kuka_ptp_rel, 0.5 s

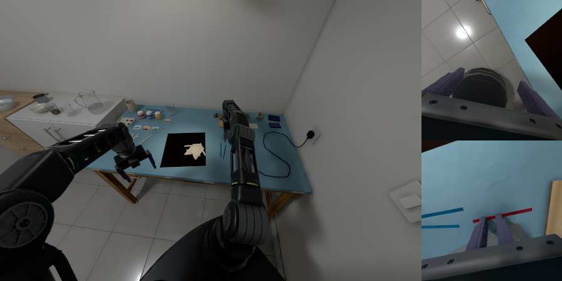R joints 40 62 8 33 -23 74 -84, 558 -599 23, 0 0 -100, 78 -62 0, 18. L joints -37 39 -13 87 -11 64 32, 516 -9 171, 0 0 -100, 0 -100 0, 110. Torso joints 505. Camera 36 -52 764, 54 -42 -73, -62 -79 0

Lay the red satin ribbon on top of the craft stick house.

R: PTP_REL {A1 0.21, A2 2.37, A3 -0.08, A4 -2.30, A5 0.07, A6 0.13, A7 -0.57}
R: GRIP(0.4)
L: PTP_REL {A1 0.00, A2 0.17, A3 0.02, A4 -0.23, A5 0.02, A6 0.11, A7 0.01}
